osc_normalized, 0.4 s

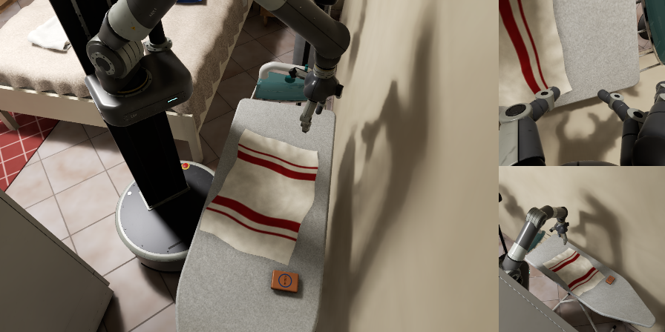R 409 466 1000, -1 0 -100, -41 91 0, 69, tips 0 -52 176, 30 125 156, 0 40 178, -30 124 157. Camera 934 -117 1763, -50 32 -81, 54 84 0

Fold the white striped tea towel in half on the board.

[0.313, -0.120, -0.234, -0.004, -0.003, -0.105, 0.35, 0.000, 0.037, -0.003, 0.000, -0.004, 0.007, 0.000, -0.035, -0.006, 0.000, 0.000, 0.000]
